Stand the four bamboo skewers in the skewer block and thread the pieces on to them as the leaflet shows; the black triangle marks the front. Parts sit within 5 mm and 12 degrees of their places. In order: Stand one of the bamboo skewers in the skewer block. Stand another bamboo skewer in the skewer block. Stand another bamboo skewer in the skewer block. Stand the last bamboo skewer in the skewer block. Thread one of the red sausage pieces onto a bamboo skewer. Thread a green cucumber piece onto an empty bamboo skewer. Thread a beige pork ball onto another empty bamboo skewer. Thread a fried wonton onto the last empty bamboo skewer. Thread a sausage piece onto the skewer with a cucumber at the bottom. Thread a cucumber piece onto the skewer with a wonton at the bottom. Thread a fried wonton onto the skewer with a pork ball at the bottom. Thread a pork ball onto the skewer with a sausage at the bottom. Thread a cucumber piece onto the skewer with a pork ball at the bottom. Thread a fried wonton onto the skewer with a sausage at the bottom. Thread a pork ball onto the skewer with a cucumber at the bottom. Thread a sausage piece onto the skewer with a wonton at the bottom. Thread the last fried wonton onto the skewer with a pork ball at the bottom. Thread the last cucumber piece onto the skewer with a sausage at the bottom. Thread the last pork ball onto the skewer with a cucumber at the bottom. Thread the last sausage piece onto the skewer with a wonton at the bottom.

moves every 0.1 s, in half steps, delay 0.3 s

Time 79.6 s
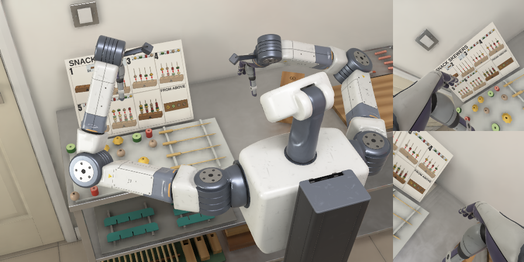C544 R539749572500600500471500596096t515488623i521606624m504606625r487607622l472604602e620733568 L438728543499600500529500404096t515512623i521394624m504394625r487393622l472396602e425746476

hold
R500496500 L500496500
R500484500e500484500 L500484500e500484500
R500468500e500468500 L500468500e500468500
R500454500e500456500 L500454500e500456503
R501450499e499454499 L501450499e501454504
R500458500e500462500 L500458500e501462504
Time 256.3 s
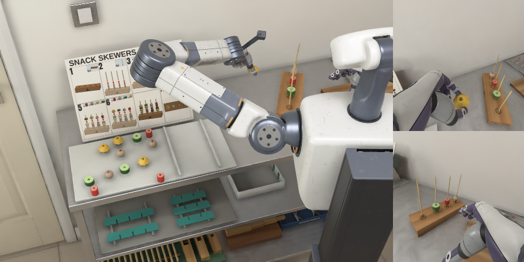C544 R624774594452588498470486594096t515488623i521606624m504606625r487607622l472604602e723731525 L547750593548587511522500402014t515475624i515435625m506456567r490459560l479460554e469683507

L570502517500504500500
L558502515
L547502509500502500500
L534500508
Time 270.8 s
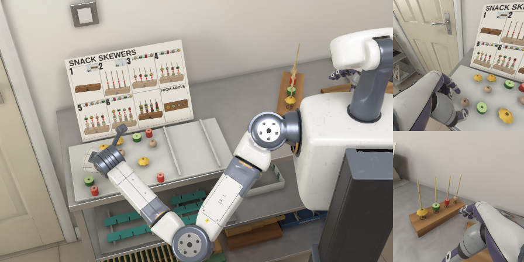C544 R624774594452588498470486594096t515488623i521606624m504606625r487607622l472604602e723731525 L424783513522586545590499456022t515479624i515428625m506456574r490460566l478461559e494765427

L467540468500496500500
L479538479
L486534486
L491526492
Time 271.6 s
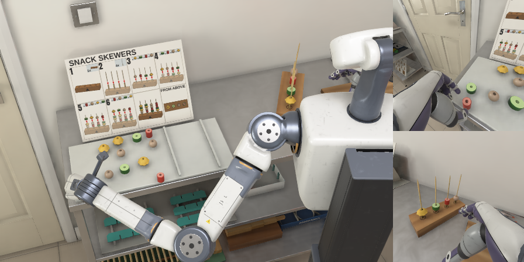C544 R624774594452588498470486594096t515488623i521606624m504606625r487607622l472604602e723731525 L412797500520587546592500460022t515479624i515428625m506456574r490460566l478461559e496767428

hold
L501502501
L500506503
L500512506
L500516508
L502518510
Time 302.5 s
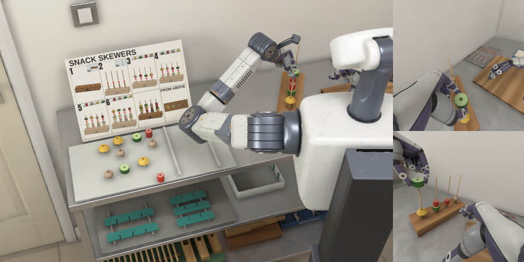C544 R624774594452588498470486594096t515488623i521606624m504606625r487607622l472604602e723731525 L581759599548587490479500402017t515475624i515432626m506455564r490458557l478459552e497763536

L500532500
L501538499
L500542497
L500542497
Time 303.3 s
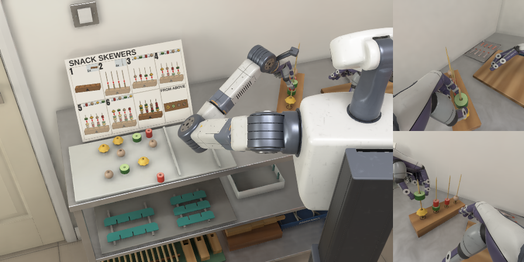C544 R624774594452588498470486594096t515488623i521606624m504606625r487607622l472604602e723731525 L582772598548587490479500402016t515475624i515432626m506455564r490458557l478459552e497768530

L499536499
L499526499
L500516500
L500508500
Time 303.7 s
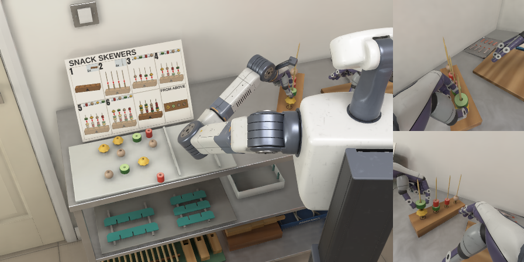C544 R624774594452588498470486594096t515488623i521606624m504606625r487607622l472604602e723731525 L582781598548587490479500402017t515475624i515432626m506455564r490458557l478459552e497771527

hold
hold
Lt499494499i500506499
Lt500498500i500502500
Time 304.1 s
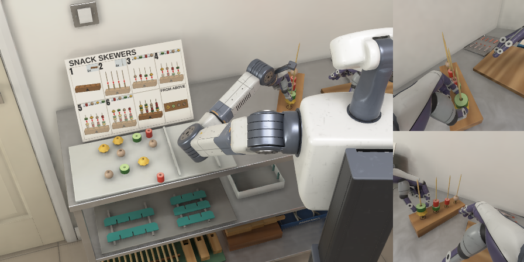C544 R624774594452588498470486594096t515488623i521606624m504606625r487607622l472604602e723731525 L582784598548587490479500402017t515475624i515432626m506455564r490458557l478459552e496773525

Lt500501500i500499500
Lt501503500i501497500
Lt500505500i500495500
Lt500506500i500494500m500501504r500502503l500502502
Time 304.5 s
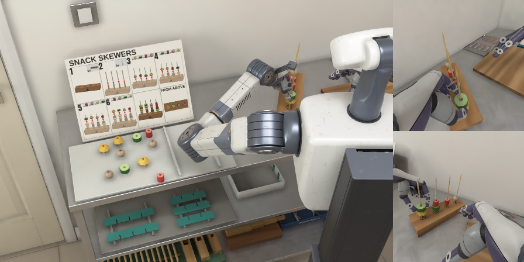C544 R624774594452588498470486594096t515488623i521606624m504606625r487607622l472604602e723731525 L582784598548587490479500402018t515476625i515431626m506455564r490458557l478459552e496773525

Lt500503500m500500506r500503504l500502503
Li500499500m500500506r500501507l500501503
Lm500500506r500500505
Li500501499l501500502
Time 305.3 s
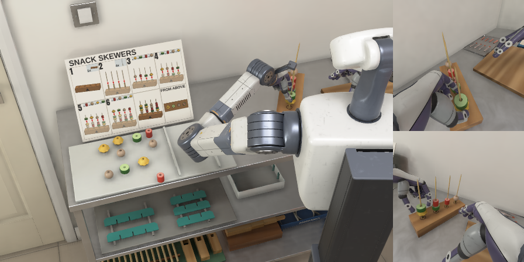C544 R624774594452588498470486594096t515488623i521606624m504606625r487607622l472604602e723731525 L582784598548587490479500402025t515481625i515425626m506456573r490460565l479461556e496773525

L466494509l500500502
L461490509
L459488510
L462486508l501500500
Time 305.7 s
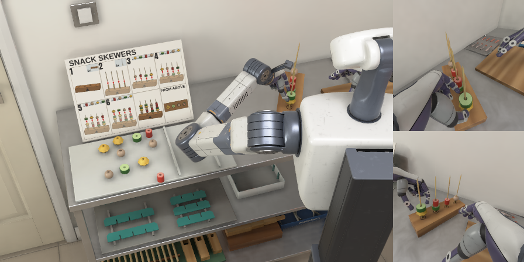C544 R624774594452588498470486594096t515488623i521606624m504606625r487607622l472604602e723731525 L578783599548587490479500402025t515481625i515425625m506456574r490460566l478461559e495772524

L468484507
L475486506
L483490506
L492496503
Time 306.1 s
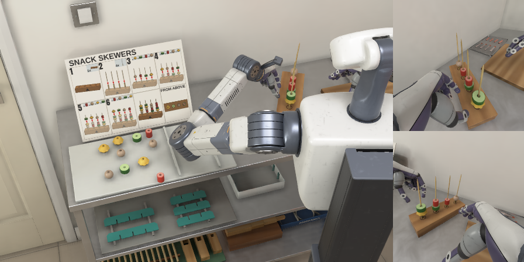C544 R624774594452588498470486594096t515488623i521606624m504606625r487607622l472604602e723731525 L569781601548587490479500402025t515481625i515425625m506456574r490460566l479461560e490769523

hold
hold
hold
L494500497t500503500i500496500
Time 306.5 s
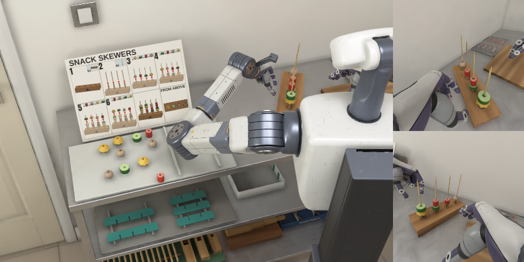C544 R624774594452588498470486594096t515488623i521606624m504606625r487607622l472604602e723731525 L566779602548587490479500402025t515481625i515425625m506456574r490460566l479461559e488767522

L487498493
L477494489t500503500
L466492486500498500500
L455490484500496500500
L445490479500496500500
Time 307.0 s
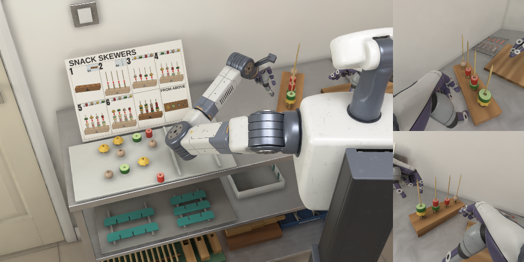C544 R624774594452588498470486594096t515488623i521606624m504606625r487607622l472604602e723731525 L564779601548587490479500402029t515484625i515422625m506456574r490460566l479461559e487767521

L433488477500496500500
L423488476499494499500
L418486478499490499500
L412488481500488500500
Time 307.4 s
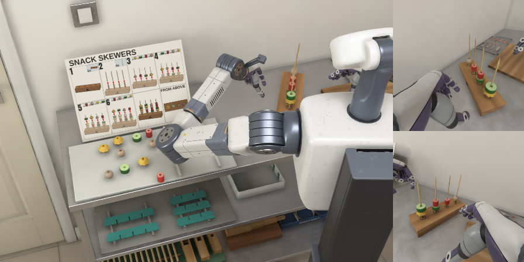C544 R624774594452588498470486594096t515488623i521606624m504606625r487607622l472604602e723731525 L554776597548587491482500402030t515484625i515422625m506456574r490460566l479461559e480764515

L411488483500486500500
L409488484500484500500
L408488486500484500500
L411490486500484500500
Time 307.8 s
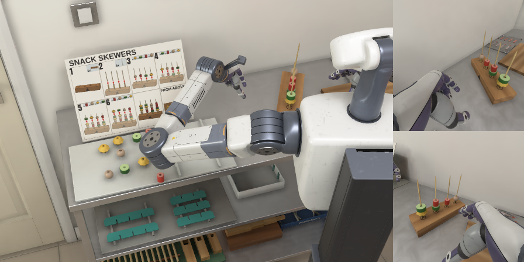C544 R624774594452588498470486594096t515488623i521606624m504606625r487607622l472604602e723731525 L536774593549587495490500401030t515484625i515422625m506456574r490460566l479461559e470756503

L415494484500484500500e472438445
L419496480500486500500e489482448
L419500474500488500500e506528448
L416504469499486501500
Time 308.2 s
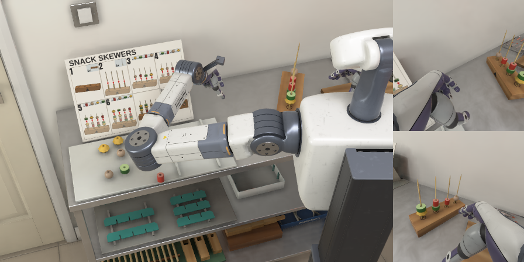C544 R624774594452588498470486594096t515488623i521606624m504606625r487607622l472604602e723731525 L516771589550587502502501400030t515484625i515422625m506456574r490460566l479461559e461743489

L413506463499486501500
L415506459500488500500
L416506454499488499500
L419508452497486500500
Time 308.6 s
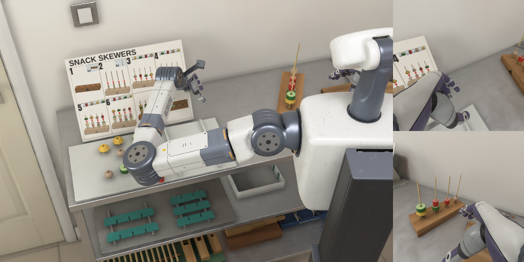C544 R624774594452588498470486594096t515488623i521606624m504606625r487607622l472604602e723731525 L498771584549587507512501401030t515484625i515422625m506456574r490460566l479461559e461745477

L419510454499488501500
L415510459499488501500
L415510467500488500500
L415512473500490500500
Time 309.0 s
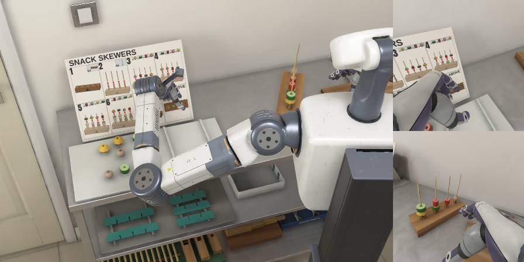C544 R624774594452588498470486594096t515488623i521606624m504606625r487607622l472604602e723731525 L480772574549587511522500402031t515484625i515422625m506456574r490460566l479461559e466754467

L415514473499490501500
L413516471499488501500e500496492
L415516470500488500500
L415516470500490500500
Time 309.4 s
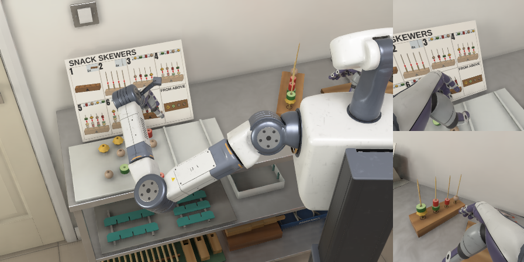C544 R624774594452588498470486594096t515488623i521606624m504606625r487607622l472604602e723731525 L459775566547587516531500405031t515484625i515422625m506456574r490460566l479461559e469759462

L413522474500490500500
L412526476499490501500
L413528474499490501500
L418530473499492501500
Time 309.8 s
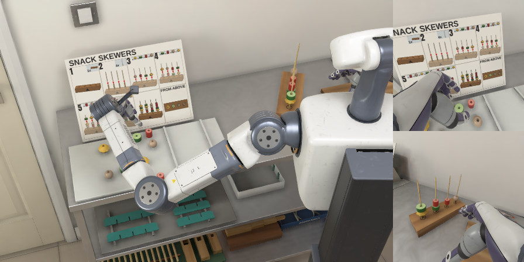C544 R624774593452588498470486594096t515488623i521606624m504606625r487607622l472604602e723731525 L443778561547586519537500407031t515484625i515422625m506456574r490460566l479461559e469758461

L423530476500494500500
L432530478500496500500
L442534482499496501500
L455536486
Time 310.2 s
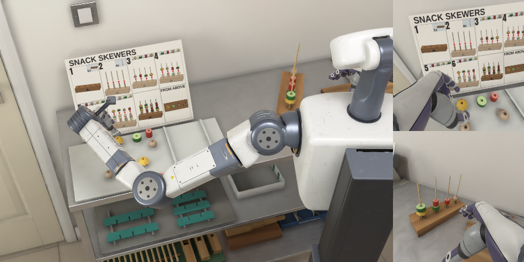C544 R624774594452588498470486594096t515488623i521606624m504606625r487607622l472604602e723731525 L424784555545587522543500410031t515484625i515422625m506456574r490460566l479461559e468757464

L469536489500498503500
L477534492
L487528493e497498509
L493520496
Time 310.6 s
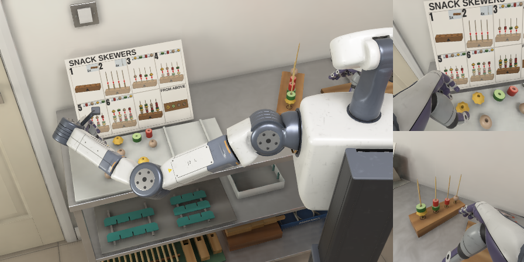C544 R624774594452588498470486594096t515488623i521606624m504606625r487607622l472604602e723731525 L412792551545586522545500411031t515484625i515422625m506456574r490460566l479461559e466755470

L497512497
hold
hold
L501504501
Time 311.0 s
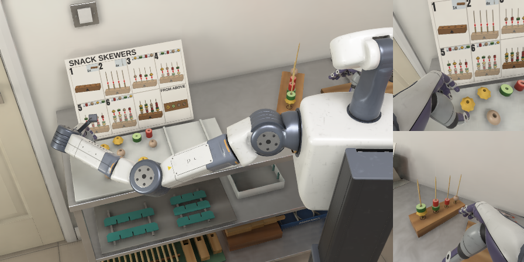C544 R624774594452588498470486594096t515488623i521606624m504606625r487607622l472604602e723731525 L410797550544587523546500411031t515484625i515422625m506456574r490460566l479461559e466754472

L503508503
L506512503
L507514504
L509516506
L511518506
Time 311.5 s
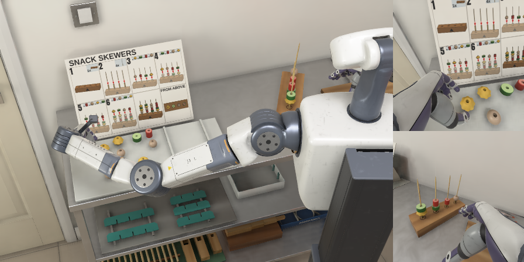C544 R624774594452588498470486594096t515488623i521606624m504606625r487607622l472604602e723731525 L410798550544587523546500411031t515484625i515422625m506456574r490460566l479461559e466755473

L511520506
L510520504
L507514504
L504510501
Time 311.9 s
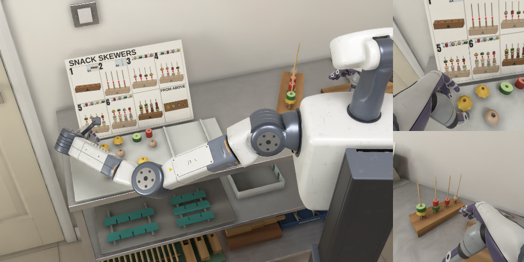C544 R624774594452588498470486594096t515488623i521606624m504606625r487607622l472604602e723731525 L412802551544587523545500411031t515484625i515422625m506456574r490460566l479461559e467757473

hold
hold
L500500500
hold
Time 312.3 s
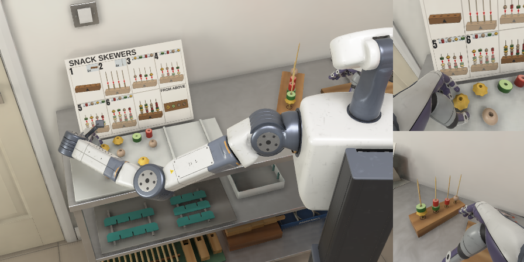C544 R624774594452588498470486594096t515488623i521606624m504606625r487607622l472604602e723731525 L414805552544587523546500411031t515484625i515422625m506456574r490460566l479461559e468759473

Lt500494500i500505500
hold
Lt500494500
Lt500495500i500504500
Lt500496500i500504500
Lt500496500i500504500
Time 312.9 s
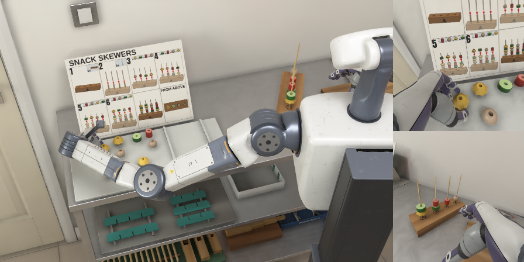C544 R624774594452588498470486594096t515488623i521606624m504606625r487607622l472604602e723731525 L414805552544587523546500411024t515480625i515426625m506456574r490460566l479461559e468759473

Lt500496500i500504500
Lt500495500i500504500
Lt500495500i500504500
Lt500498499i500501500
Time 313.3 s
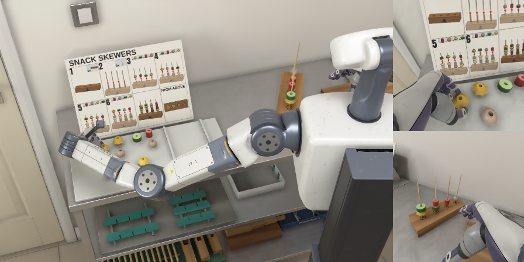C544 R624774594452588498470486594096t515488623i521606624m504606625r487607622l472604602e723731525 L414805552544587523546500411017t515475625i515430625m506456574r490460566l479461559e468759473

Lt500495498i500505499m500500499r500500499l500500499
Lm500500497r500500497l500500497
Lt500494499i500506499
Li501506499m500500497r500500497
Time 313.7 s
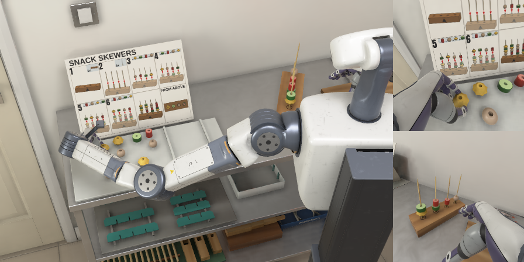C544 R624774594452588498470486594096t515488623i521606624m504606625r487607622l472604602e723731525 L414805552544587523546500411014t515473625i515431626m506456574r490460566l479461559e468759473

Lm500500497r500500497l500500498
Lm500500497l500500498
hold
L500498500m500500498r500499498l500499498
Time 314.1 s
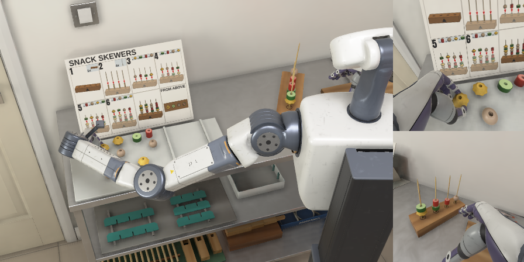C544 R624774594452588498470486594096t515488623i521606624m504606625r487607622l472604602e723731525 L414805552544587523546500411013t515472624i515432625m507456570r490460562l479461557e468759473

L500490500
L500478500
L501466501
L504456501
L514454505
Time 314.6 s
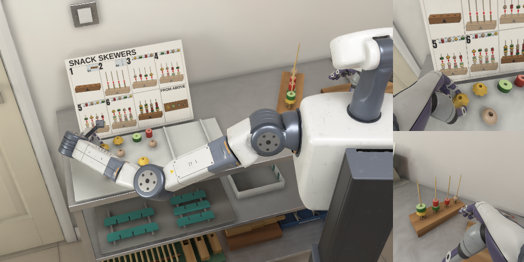C544 R624774594452588498470486594096t515488623i521606624m504606625r487607622l472604602e723731525 L414804552544587523546500411013t515472624i515432625m507456567r490459559l478460554e468759472

L528454514
L553458523500504497500e503498475
L575460534501506499500
R500500500 L591466538500506500500
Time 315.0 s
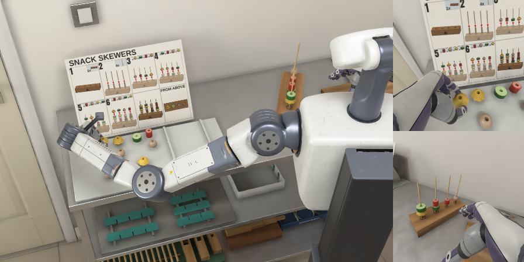C544 R624774594452588498470486594096t515488623i521606624m504606625r487607622l472604602e723731525 L415796553544587523546500411013t515472624i515432625m507456567r490459559l478459553e467757469

L597468541500506500500
L594476538501506499500
L588484536501506499500e504502493
L584488534499506499500
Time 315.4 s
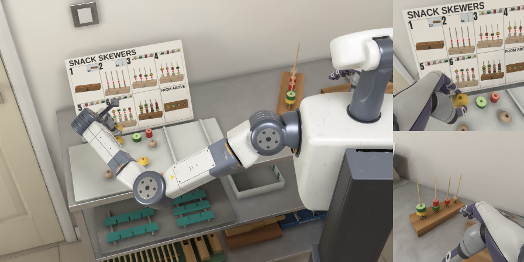C544 R624774594452588498470486594096t515488623i521606624m504606625r487607622l472604602e723731525 L430787559545587521543500410013t515472624i515432625m507456567r490459559l478459553e469758464

L582488533500508500500
L584492531501508499500
L588492533501508499500
L590494531500510500500
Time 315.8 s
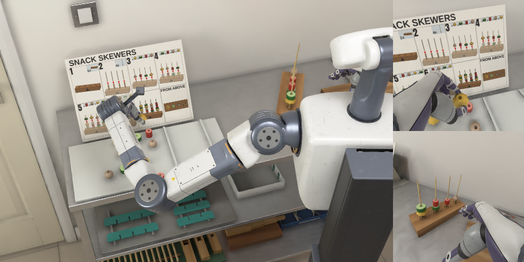C544 R624774594452588498470486594096t515488623i521606624m504606625r487607622l472604602e723731525 L449783567546587519539500408013t515472624i515432625m507456567r490459559l478459553e469759462

L590494531500510500500e490490516
L588496533500510500500
L584494534501510499500
L581492534501510499500
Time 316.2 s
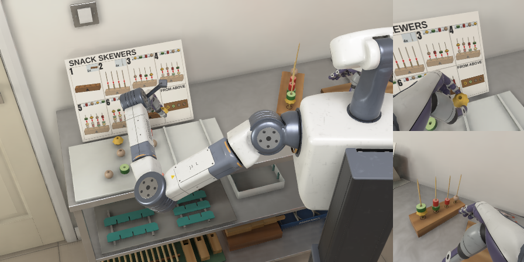C544 R624774594452588498470486594096t515488623i521606624m504606625r487607622l472604602e723731525 L468781574547587516533500405013t515472624i515432625m507456567r490459559l478459553e469759464

L582490533500512500500
L581490531500512500500
L580490530501512499500
L578488534501514499500
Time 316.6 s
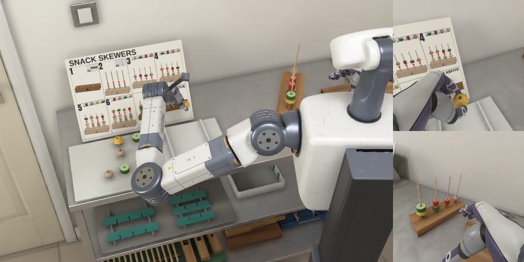C544 R624774594452588498470486594096t515488623i521606624m504606625r487607622l472604602e723731525 L487780581548587513526500403013t515472624i515432625m507456567r490459559l478459553e466756470

L577484539500514500500
L571480544500516500500
L567478551501518499500
L566474556501518499500
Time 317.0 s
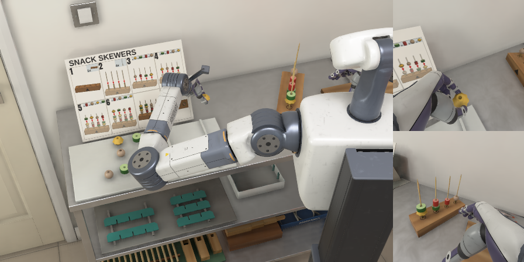C544 R624774593452588498470486594096t515488623i521606624m504606625r487607622l472604602e723731525 L505778588549587508516500401013t515472624i515432625m507456567r490459559l478459553e464751481

L564472557500520500500
L567470560500522500500
L567468563500522500500
L563468564500522500500
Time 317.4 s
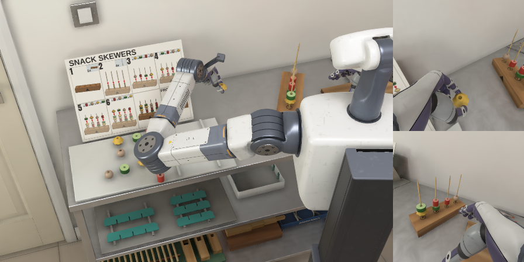C544 R624774594452588498470486594096t515488623i521606624m504606625r487607622l472604602e723731525 L521772600550587501501500400013t515472624i515432625m507456567r490459559l478459553e470756503

L563466567501522499500
L564466566503522500500
L564466566501522501500
L566468561500522500500
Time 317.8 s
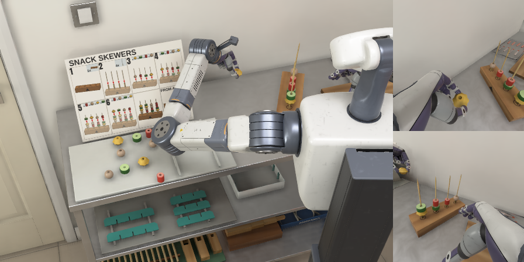C544 R624774594452588498470486594096t515488623i521606624m504606625r487607622l472604602e723731525 L534767612549587493486500401013t515472624i515432625m507456567r490459559l478459553e479758520

L569468559500522500500
L569470556501522501500
L569472553503520500500
L573474551501522499500
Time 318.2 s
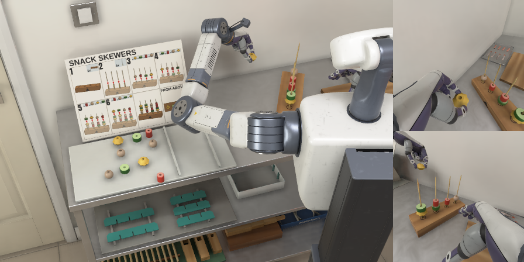C544 R624774594452588498470486594096t515488623i521606624m504606625r487607622l472604602e723731525 L548759626547587484469500405013t515472624i515432625m507456567r490459559l478459553e494753539

L574474550500522500500
L571478544501518501500t501495499r500499500
L567484537501514501500
L558492523501508501500
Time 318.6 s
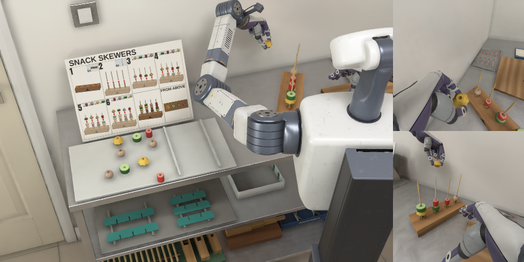C544 R624774594452588498470486594096t515488623i521606624m504606625r487607622l472604602e723731525 L563753637544587477453500412013t515472624i515432625m507456567r490459559l478459553e511743554

L545496511
L533502501500500500500
L521502495
L513504496
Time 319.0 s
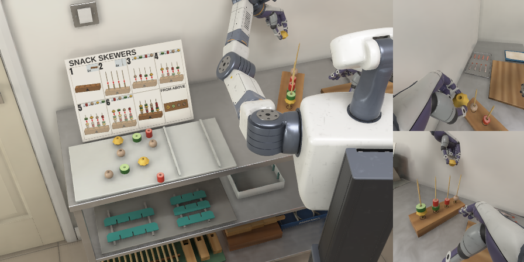C544 R624774594452588498470486594096t515488623i521606624m504606625r487607622l472604602e723731525 L578750645541587472443500418013t515472624i515432625m507456567r490458559l478459553e528730562

hold
L500500500
hold
hold
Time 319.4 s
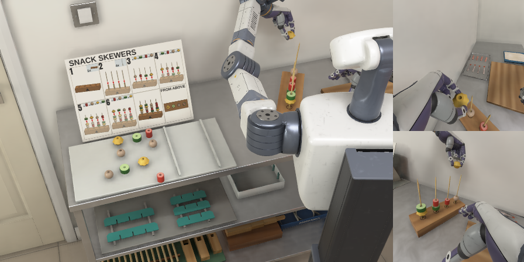C544 R624774594452588498470486594096t515488623i521606624m504606625r487607622l472604602e723731525 L583750644541587472443500418013t515472624i515432625m507456567r490458559l478459553e531730562

hold
L508500497
L518500496
L530502493
L534502491
L531504491
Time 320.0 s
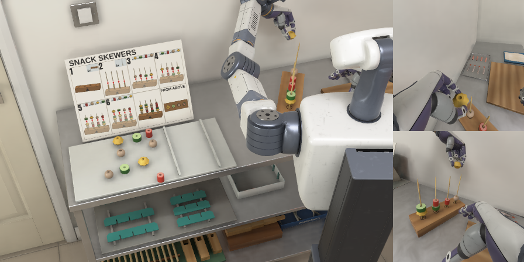C544 R624774594452588498470486594096t515488623i521606624m504606625r487607622l472604602e723731525 L584750644541587472443500418013t515472624i515432625m507456567r490458559l478459553e531731562

L525504494
L518506496
L510508498
L503510500
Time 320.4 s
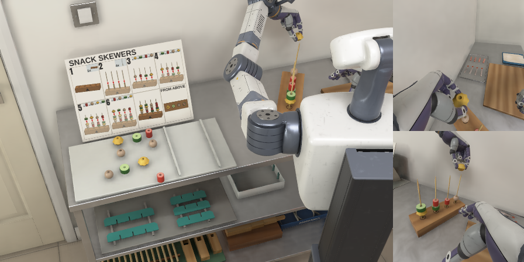C544 R624774594452588498470486594096t515488623i521606624m504606625r487607622l472604602e723731525 L591751642541587472443500418013t515472624i515432625m507456567r490458559l478459553e533733562

L499510499
L499512499
L499514499
L500516500
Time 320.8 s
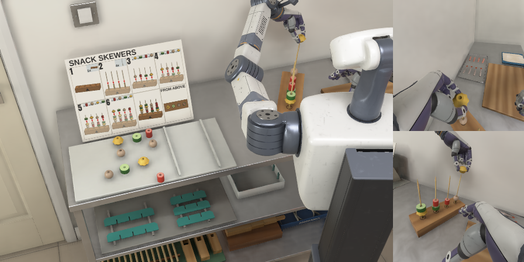C544 R624774594452588498470486594096t515488623i521606624m504606625r487607622l472604602e723731525 L593752642541587472443500418013t515472624i515432625m507456567r490458559l478459553e534734562

L500516500
L501514501
L501514501
L501512499
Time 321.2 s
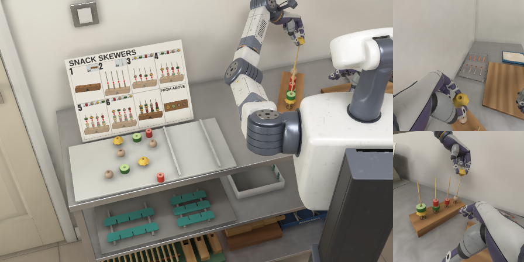C544 R624774594452588498470486594096t515488623i521606624m504606625r487607622l472604602e723731525 L593755642541587472443500418013t515472624i515432625m507456567r490458559l478459553e534736562

L500512497
L500512500
L499514501
hold
